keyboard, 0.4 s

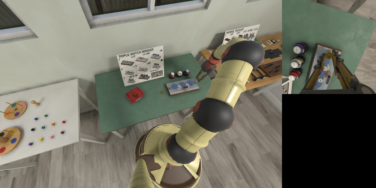R 531 782 579, 0 100 0, 56 0 -83, 23. Base. Camera 887, 0 88 47, 100 0 0

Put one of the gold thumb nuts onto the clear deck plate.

> a2 f11 w2 x6
